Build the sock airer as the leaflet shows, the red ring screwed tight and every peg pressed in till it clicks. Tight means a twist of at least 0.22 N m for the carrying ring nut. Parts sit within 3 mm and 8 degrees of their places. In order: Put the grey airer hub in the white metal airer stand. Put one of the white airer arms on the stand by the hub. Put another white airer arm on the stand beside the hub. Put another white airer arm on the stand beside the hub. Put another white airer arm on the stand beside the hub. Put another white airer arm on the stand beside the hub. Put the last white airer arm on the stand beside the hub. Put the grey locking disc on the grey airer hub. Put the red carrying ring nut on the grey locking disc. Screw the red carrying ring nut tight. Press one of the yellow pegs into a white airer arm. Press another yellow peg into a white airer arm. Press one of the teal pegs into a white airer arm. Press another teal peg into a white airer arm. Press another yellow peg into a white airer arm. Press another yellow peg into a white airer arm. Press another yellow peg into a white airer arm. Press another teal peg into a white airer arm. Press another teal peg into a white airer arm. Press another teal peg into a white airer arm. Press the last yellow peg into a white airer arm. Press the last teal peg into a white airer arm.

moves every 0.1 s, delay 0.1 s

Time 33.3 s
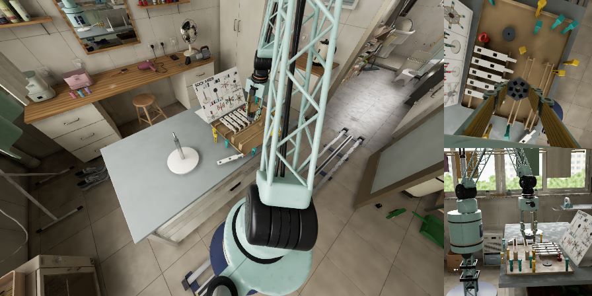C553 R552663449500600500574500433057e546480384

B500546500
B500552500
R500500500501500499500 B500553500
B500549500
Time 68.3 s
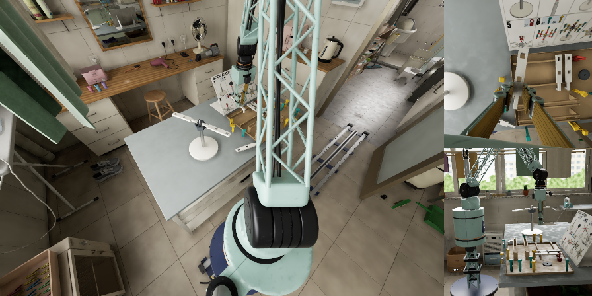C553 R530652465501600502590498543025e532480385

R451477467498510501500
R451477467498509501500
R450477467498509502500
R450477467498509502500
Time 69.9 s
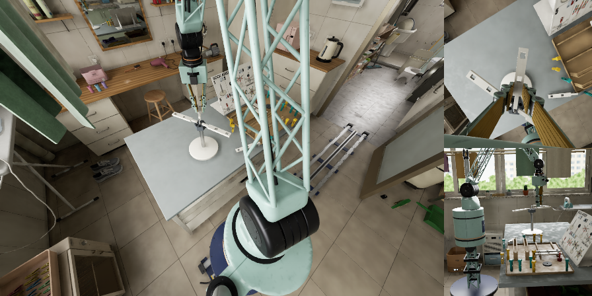C553 R470632424500600500600500504025e502460352

hold
hold
R500504500
R501508500
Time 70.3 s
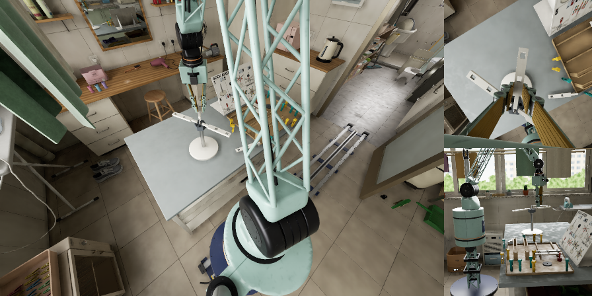C553 R470632424500600500600500504025e502460352

R501510500501500501500
R500510500
R500511500
R500511501
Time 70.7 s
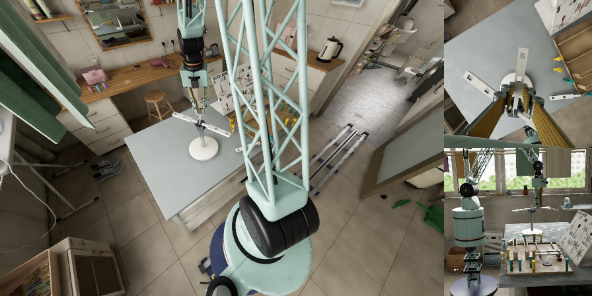C553 R470636425499600501600501504025e501462354

R500507500
hold
hold
R500501500500500500514
R500501500500500500512
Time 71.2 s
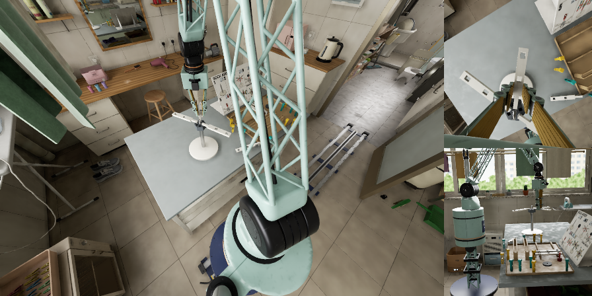C553 R470639425499600500600501504025e501463356

hold
hold
hold
hold
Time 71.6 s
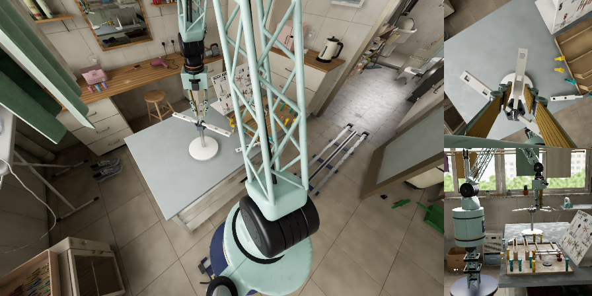C553 R470639425499600500600501504037e501463356

hold
hold
R502488501
R506478504500499500500
R515481510500497500500
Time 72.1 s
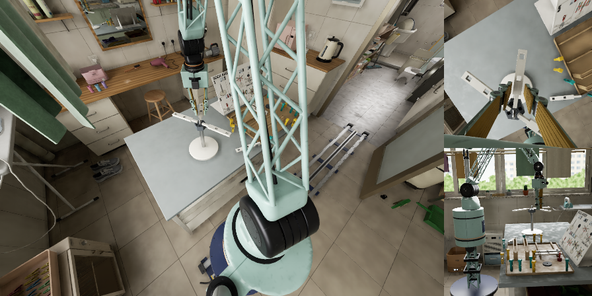C553 R471636425500600500600500505037e502462355

R525494518500495500496
R537508527499493500500
R547517531500492500500
R551522535500492499506
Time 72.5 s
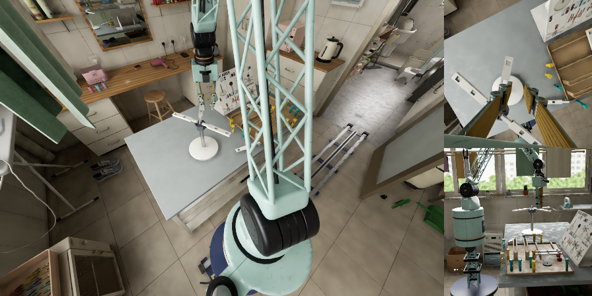C552 R481633432499600500599501512036e508462357

R551521535501492498515
R551521535502491498500
R552522535502491498500
R552522535503492498497
